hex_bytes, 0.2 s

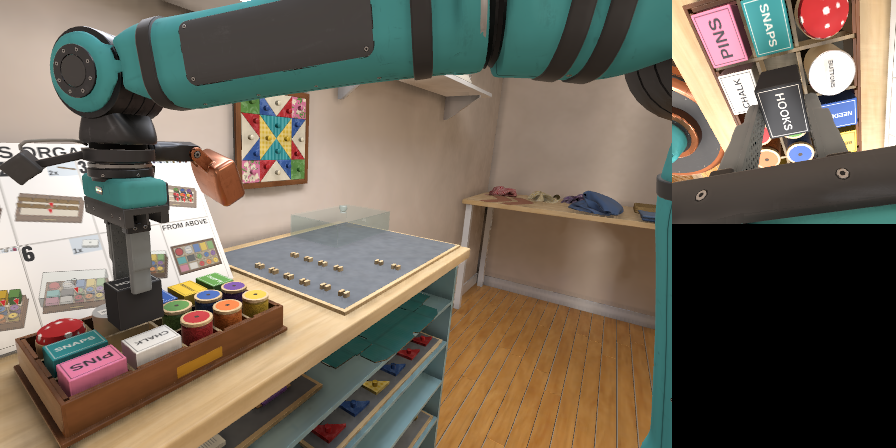R -239 168 402, 0 100 0, -78 0 62, 38. Camera 1136, 1 22 97, 100 -4 0

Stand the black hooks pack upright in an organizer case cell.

804805837800800800B3C
